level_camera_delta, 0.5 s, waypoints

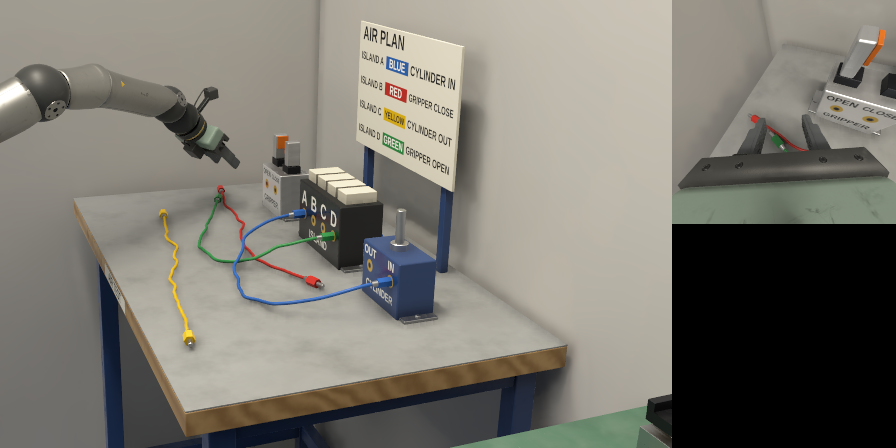R -236 521 2036, 47 67 58, 77 2 -64, 50. Camera 626, 1 31 95, 100 -3 0

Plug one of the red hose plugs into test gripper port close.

R470522560501490497500
